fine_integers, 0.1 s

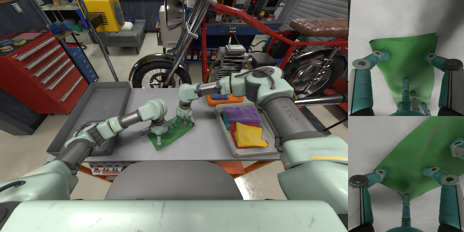R 514 -54 896, 0 1 -100, 51 86 1, 81, tips 0 -49 147, 42 24 147, -42 25 146. L 415 74 896, 0 0 -100, 51 86 0, 81, tips 0 49 147, 42 -24 147, -43 -25 147. Base. Head 0 52. Camera 101 0 1490, 61 0 -79, 0 -100 0
51447,-5446,89555,8224,30296,143,8107,0,-4852,14655,4168,2375,14684,-4220,2514,14649,41502,7369,89565,8219,30319,-55,8114,0,4861,14665,4171,-2368,14662,-4255,-2457,14662,0,0,0,0,9067

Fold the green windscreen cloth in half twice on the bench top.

52112,-4288,89319,5348,30931,5,8188,0,-4852,14657,4256,2483,14643,-4276,2577,14669,39924,6489,89324,5349,30960,-54,8208,0,4848,14674,4260,-2563,14742,-4272,-2508,14672,-2,17,2,-10,9068
